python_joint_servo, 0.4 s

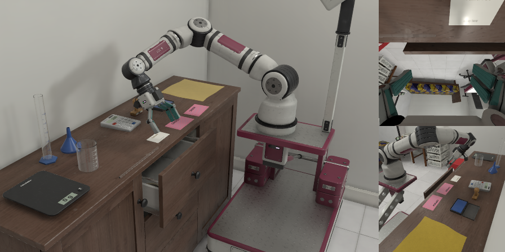R joints 98 66 73 93 149 -83 71, 630 -324 92, 1 58 -82, -100 1 0, 120. Torso joints 330. Camera 1801 388 741, -80 -42 -43, -47 88 1
arm.servo_j([1.704, 1.150, 1.280, 1.630, 2.602, -1.441, 1.247])
arm.gripper.move(0.120)
torso.move(0.330)

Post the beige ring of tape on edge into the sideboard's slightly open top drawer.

arm.servo_j([1.702, 1.151, 1.280, 1.624, 2.605, -1.448, 1.245])
